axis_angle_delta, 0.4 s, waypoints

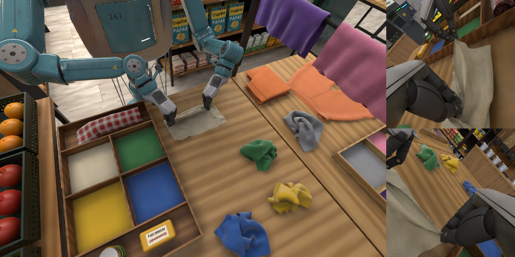R 523 12 838, 10 5 -99, 92 36 11, 0, tips 12 40 125, 17 49 125, 4 49 125. L 493 188 812, 6 -8 -99, -59 80 -10, 0, tips 13 -39 124, 20 -48 125, 4 -49 126. Base. Camera 889 -86 1379, -47 26 -85, 42 91 4

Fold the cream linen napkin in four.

right position: 2.1 0.4 -2.2; rotation: -0.30 0.68 -0.67 1.8; thumb: 0.5 2.2 -0.8; index: 0.3 -1.4 -0.6; middle: 0.1 -0.6 -0.3
left position: 1.0 0.4 -1.2; rotation: 0.57 0.56 0.60 1.6; thumb: 0.4 -2.0 -0.8; index: -0.1 1.4 -0.7; middle: 0.1 0.6 -0.4
base: 0.0 0.0 0.0
